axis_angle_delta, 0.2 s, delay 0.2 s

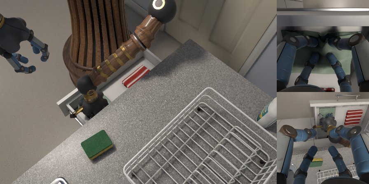R 703 -76 470, -6 22 -97, 2 97 22, 50, tips 0 -35 179, 35 0 179, 0 35 179, -35 0 179. L 706 84 22, 0 1 -100, 0 -100 -1, 41, tips 0 32 178, 31 0 177, 0 -29 177, -30 0 178. Camera 1208 284 1155, -49 0 -87, -2 100 1

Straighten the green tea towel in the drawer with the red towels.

right position: 0.0 0.0 0.0; thumb: 0.0 0.0 0.0; index: -0.1 0.0 0.0; middle: 0.0 0.0 0.0; ring: 0.0 0.0 0.0
left position: 0.0 0.0 -0.2; rotation: 0.85 0.52 -0.09 0.1; gripper: 8.0; thumb: 0.0 1.9 0.2; index: 2.0 0.0 0.2; middle: 0.0 -2.2 0.2; ring: -2.1 0.0 0.2
